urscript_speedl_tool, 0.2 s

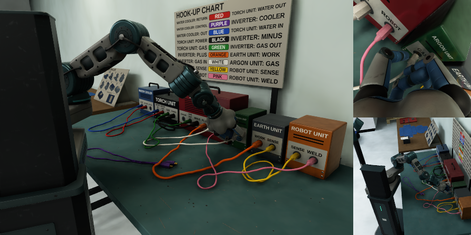R 215 326 835, 54 72 43, 63 0 -78, 26, tips 0 -23 157, -12 0 129, 0 23 157, 24 0 97. Base. Camera 391, -1 28 96, 100 2 0

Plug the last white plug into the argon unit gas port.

speedl(in_tool([-0.035, -0.001, -0.011, 0.05, -0.23, -0.01]), a=5)
rq_move(214)
set_thumb([0.000, 0.000, 0.000])
set_index([0.000, 0.000, 0.000])
set_middle([0.000, 0.000, 0.000])
set_ring([0.000, 0.000, 0.000])
set_base([0.000, 0.000, 0.00])
